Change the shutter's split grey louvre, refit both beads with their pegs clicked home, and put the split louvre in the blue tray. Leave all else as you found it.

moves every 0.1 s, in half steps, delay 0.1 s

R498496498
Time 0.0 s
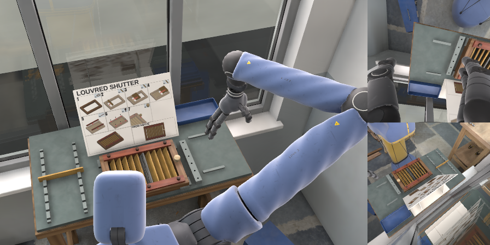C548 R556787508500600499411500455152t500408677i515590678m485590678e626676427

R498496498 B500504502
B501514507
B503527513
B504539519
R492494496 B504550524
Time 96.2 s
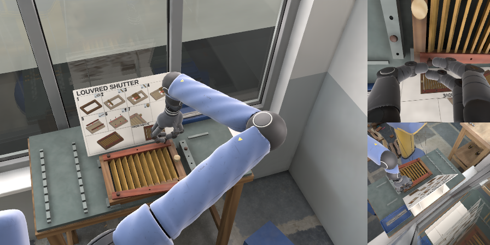C548 R491825521485599501406486468000t500487660i515516661m485503658e567709435

R499504498
R499502498
R499502498t500507496m500499500
hold
R500498498
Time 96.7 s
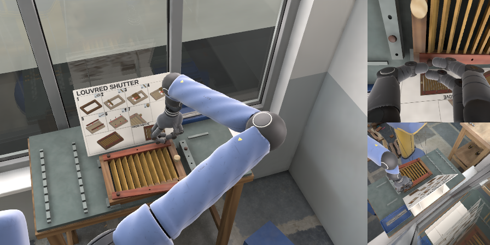C548 R490826521485599501406486468000t500487660i515516661m485503658e567710435

hold
Rt500508495i500489494m500498499
R499496498t500512492i500486492m500495497
R498498500i500485492
R496500499t500513492
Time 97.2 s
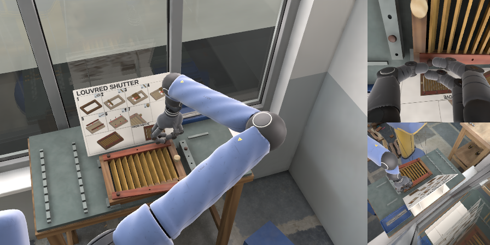C548 R490826521485599501406486468000t500488660i515517661m485501657e567710435

R499502498
R499506498
R499508498
R499510498
R499512498
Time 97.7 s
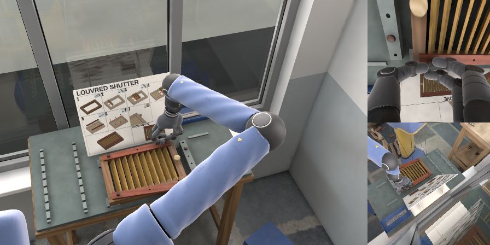C548 R490828521485599501406486468000t500488659i515517661m485501657e567711436

R499512498
R499508498
hold
hold
R499502498
R499504498
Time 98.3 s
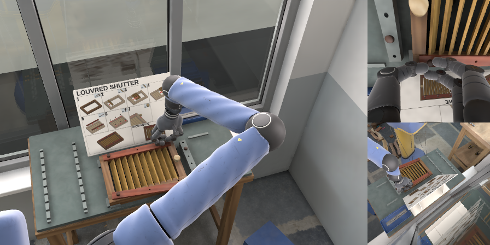C548 R490829521485599501406486468000t500488659i515517661m485501657e567712436

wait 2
R499500498t500506497i500491496m500498499
R499498498t500500501i500499500m500499500
Rt500498500i500501500m500502500
R499496498t500497500i500503500m500503500
R500478498t500496499i500505500m500504499
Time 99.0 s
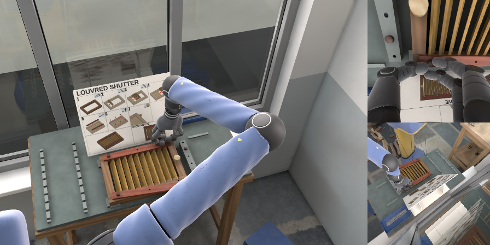C548 R490829521485599501406486468000t500487660i515517661m485502657e567712436

R507460496t500492499i500509500m500513501
R535460490t500488501i500511500m500516502
R568474483t500491500i500506499m500517502
R587488480i500500499m500512502
R589498480i500496499
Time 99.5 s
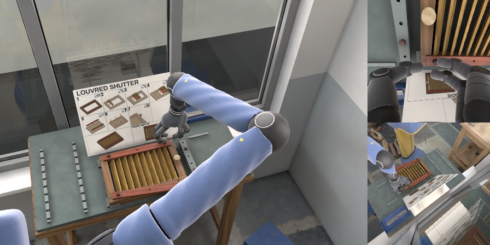C548 R500823519485599502406486468027t500475659i515528660m485520659e570702427

R570510484i500497500
R545522490
R522530495
R507528498
R499516498
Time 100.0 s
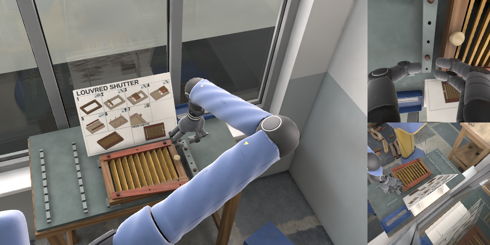C548 R513828517485599501406486468028t500474659i515525660m485524660e572701423

R499504496
hold
hold
hold
hold
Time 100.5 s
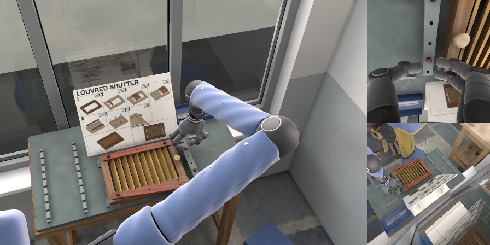C548 R513830517485599501406486468028t500474659i515525660m485524660e572701423

hold
R499510498t500505500i500495500m500496501
R496520499498500500500
R498518500t500505500i500495500m500495500
R500506498t500503500i500495500m500495500
R501500496t500503500i500495500m500495500
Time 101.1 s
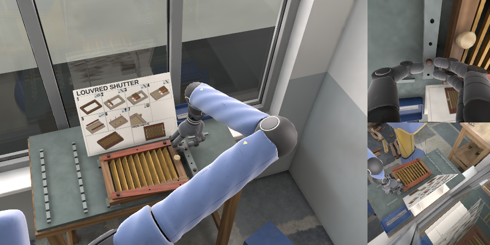C548 R513834517485599500406486468017t500479659i515519660m485519660e572704425

Rt500503500i500495500m500495500
R500496498t500504500i500495500m500495500
Rt500504500i500495500m500495500
Rt500504500i500500499m500495500
Rt500504499i500500499m500495500
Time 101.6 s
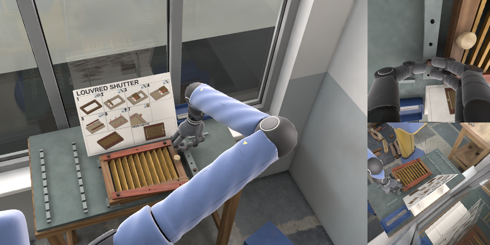C548 R513834517485599500406486468006t500485659i515515661m485512660e571704425

Rt500505499m500495500
Rt500500499i500497499m500499499
Rt500502498i500494498m500499498
Rt500504496i500492496m500497497
Rt500506496
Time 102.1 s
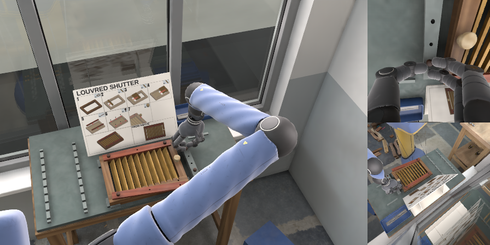C548 R513834517485599500406486468003t500486659i515516661m485507659e572704425

Ri500492496
Rm500498499
R499494498i500491496
R499490498t500507496m500499500
R500484498
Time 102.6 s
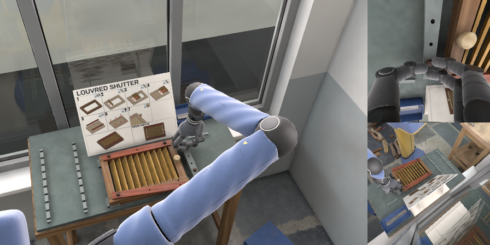C548 R513833517485599500406486468002t500486659i515516661m485504657e572704425

R500478498
R499470498
R499462498
R499452498
R495448497
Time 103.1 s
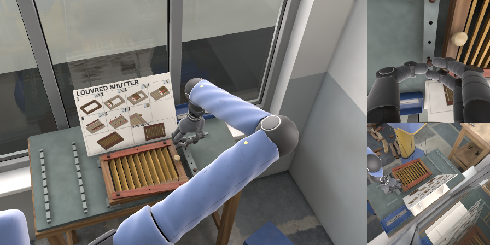C548 R513826517485599501406486468001t500487659i515516661m485504657e571700423

R471450493
R443456490502500500500
R418474489
R404488487
R396498488
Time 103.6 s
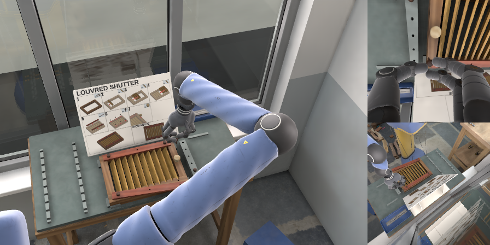C548 R497817515485599502406487468001t500487659i515516661m485504657e569700426

R394498487e481538553
R397498486t500506497i500490495m500499500e477538554
R400496487e474538556
R413496487e477542552
R428496491e481544545
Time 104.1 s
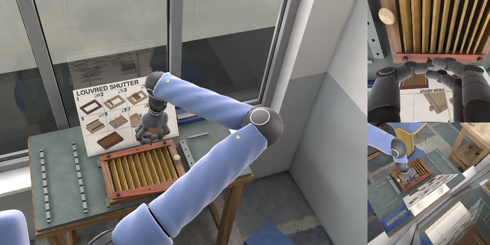C548 R471817512486599502406487468001t500487659i515516661m485503657e563709440

R438500492500500502500e477524538
R452508493e476494525
R466516494
R482512496
hold
